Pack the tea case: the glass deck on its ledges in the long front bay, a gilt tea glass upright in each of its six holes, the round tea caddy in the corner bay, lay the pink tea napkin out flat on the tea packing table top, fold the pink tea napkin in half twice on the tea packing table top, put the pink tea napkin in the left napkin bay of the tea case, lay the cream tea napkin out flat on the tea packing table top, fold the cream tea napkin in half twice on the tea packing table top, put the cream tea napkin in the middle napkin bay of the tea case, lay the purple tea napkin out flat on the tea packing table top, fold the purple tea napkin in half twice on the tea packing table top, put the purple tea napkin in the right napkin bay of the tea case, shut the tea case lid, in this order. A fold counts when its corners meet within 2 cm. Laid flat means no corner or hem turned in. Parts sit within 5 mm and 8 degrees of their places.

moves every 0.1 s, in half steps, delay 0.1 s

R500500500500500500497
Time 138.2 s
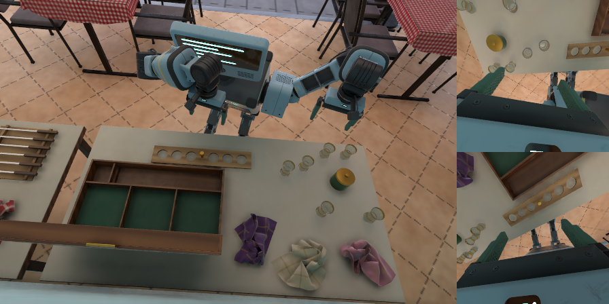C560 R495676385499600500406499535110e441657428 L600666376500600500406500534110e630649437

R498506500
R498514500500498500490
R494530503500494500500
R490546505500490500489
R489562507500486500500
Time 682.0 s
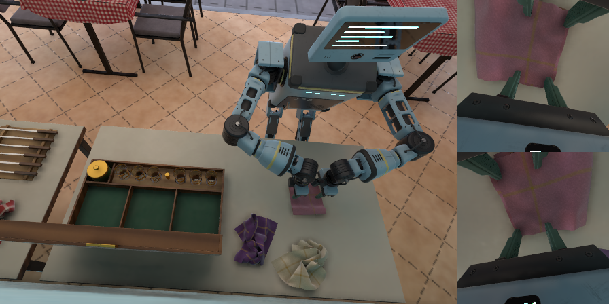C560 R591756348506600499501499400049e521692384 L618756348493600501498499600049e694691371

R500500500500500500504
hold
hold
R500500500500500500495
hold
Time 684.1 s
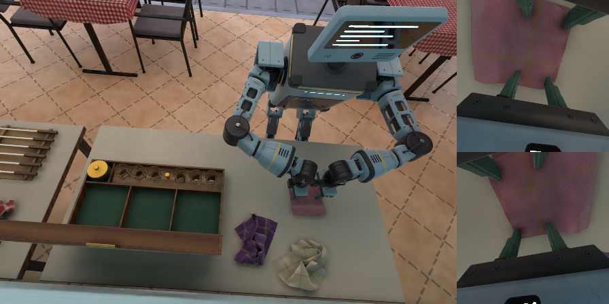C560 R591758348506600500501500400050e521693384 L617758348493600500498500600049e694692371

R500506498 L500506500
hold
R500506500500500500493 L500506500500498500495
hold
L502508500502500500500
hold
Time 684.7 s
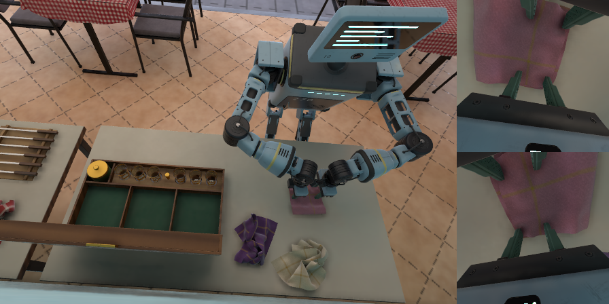C560 R591758348506600500501500400044e521693384 L617758347493600500497500600044e694692371

R500506498498500500497 L500506500502500500496
hold
L500508502
R498506498500500500500
R498506498500500500495 L502508500500500500495
hold
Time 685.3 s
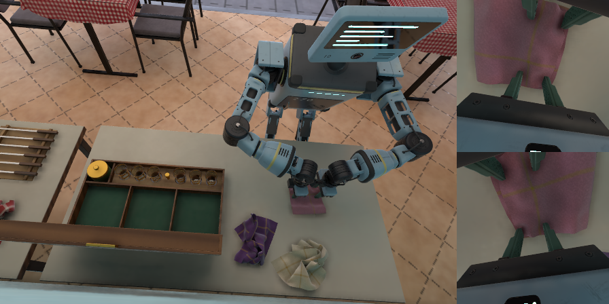C560 R591758348506600499502499400036e521693384 L617758348493600500497500600036e694692371

hold
R500508498
R500508498500500500496 L502506502502500500496
hold
R498506498 L500508500
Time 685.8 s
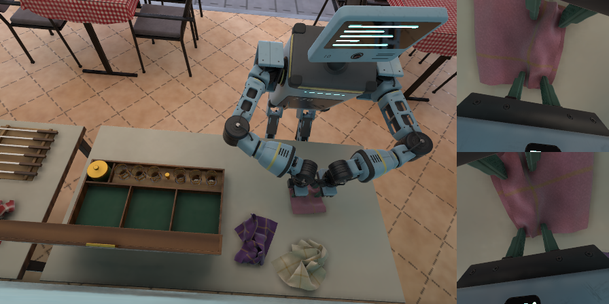C560 R591758348506600500502500400033e521694384 L617758348493600500497500600032e694692371

hold
R500506498498500500495 L502508500502500500495
hold
R498506498500500500500
hold
R500508498500500500496 L500508500500500500496
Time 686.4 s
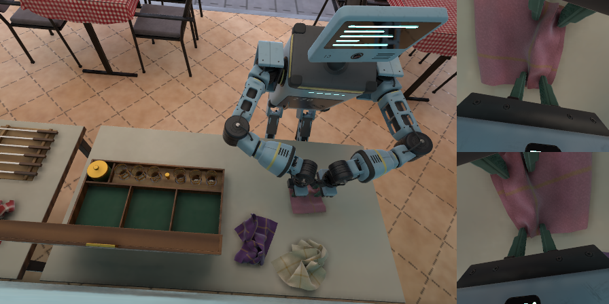C560 R591758348506600499502499400028e521694384 L617758348493600500497500600027e694692371

hold
hold
R498506498
hold
hold
R500506500500500500504 L502508502502500500504
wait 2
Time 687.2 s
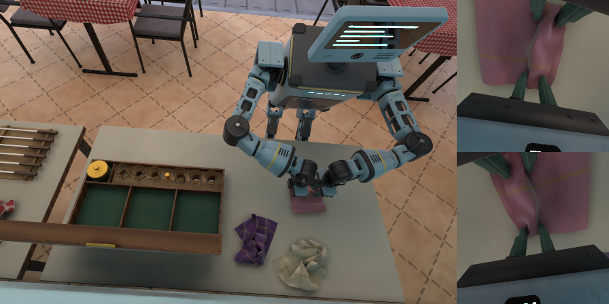C560 R591758348506600499502499400028e521694384 L617758348493600500497500600028e694692371

R500506500500500500496 L502508500500500500496
hold
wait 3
L500506500
R498506498500500500504 L500506500502500500504
R498506498500500500505 L500508500502500500506
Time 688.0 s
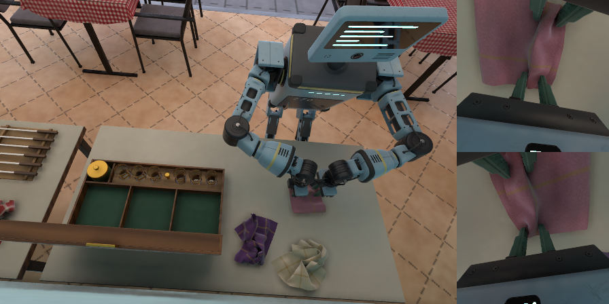C560 R591758348506600499502499400024e521694384 L617758348493600500497500600024e694692371

hold
R500506500500500500505 L502506500500500500504
hold
R500506502500500500504 L502506500502500500505
hold
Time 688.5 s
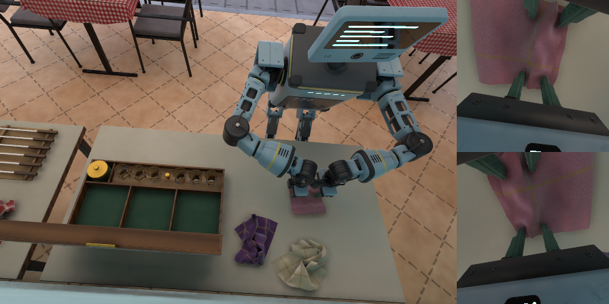C560 R591758347506600499502499400034e521694384 L617758348493600500497500600033e694692371

R498506500500500500505 L500508500500500500504
hold
R500506500502500500504 L502506500500500500505
hold
R500506502500500500505 L502506500502500500505
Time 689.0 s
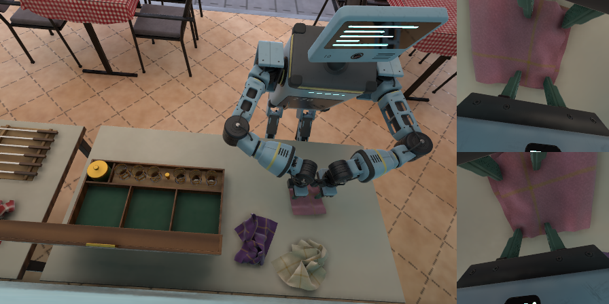C560 R591758347506600499502499400046e521694384 L617758348493600500498500600046e694692371

hold
hold
L500508500
hold
L502506500
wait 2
R500510500 L500510500
R500514500 L500514500
R500516502 L500516500
